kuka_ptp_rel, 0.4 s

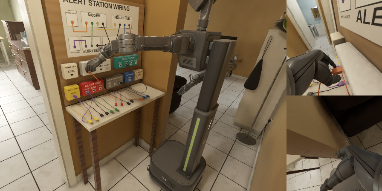R joints -50 42 0 109 97 -33 26, 209 -223 818, -3 94 -33, 70 -21 -68, 81, tips 13 -10 103, 18 89 104, 3 89 105, -11 90 102, -24 88 86. L joints 91 70 -106 93 -138 81 -39, 551 516 1064, 45 9 -89, 14 -99 -3, 12, tips 10 -23 104, 13 -58 105, 6 -37 54, -9 -35 48, -18 -35 44. Torso joints 830. Base. Camera -368 1015 1386, 58 -68 -44, -74 -67 7

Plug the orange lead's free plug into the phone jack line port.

R: PTP_REL {A1 0.12, A2 -0.09, A3 -0.08, A4 -0.19, A5 0.08, A6 -0.04, A7 -0.19}
L: PTP_REL {A1 17.76, A2 1.54, A3 -17.28, A4 5.41, A5 4.26, A6 0.43, A7 1.87}
L: GRIP(16.4)
L: SET_thumb({thumb_x 1.0, thumb_y -0.4, thumb_z 0.0})
L: SET_index({index_x 0.0, index_y 1.4, index_z -0.6})
L: SET_middle({middle_x 0.0, middle_y -0.3, middle_z 4.4})
L: SET_ring({ring_x 0.1, ring_y 0.4, ring_z 3.2})
L: SET_little({little_x -0.1, little_y 1.2, little_z 4.3})
SET_torso({t1 0.8})
